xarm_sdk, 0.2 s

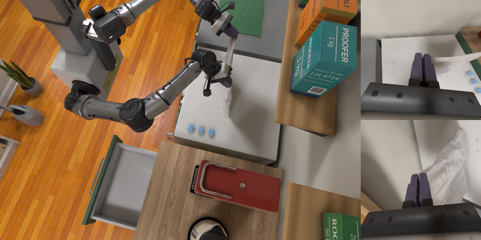R 677 -24 1172, 69 0 -73, -73 0 -69, 2. L 660 235 1168, 89 -29 -36, -31 -95 0, 2. Base. Camera 598 -535 2036, -8 32 -94, 97 24 0
right.set_servo_cartesian([676.9, -24.1, 1171.7, -136.6, -0.2, -89.9])
right.set_gripper_position(17)
left.set_servo_cartesian([659.8, 235.4, 1167.9, -179.6, -68.7, -18.3])
left.set_gripper_position(20)
base.move(0.0, 0.0, 0.0)

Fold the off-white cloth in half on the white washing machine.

right.set_servo_cartesian([641.5, -24.0, 1141.2, -140.8, -0.1, -89.9])
right.set_gripper_position(11)
left.set_servo_cartesian([624.7, 234.9, 1138.1, -180.1, -69.3, -18.6])
left.set_gripper_position(4)
base.move(0.0, 0.1, 0.0)
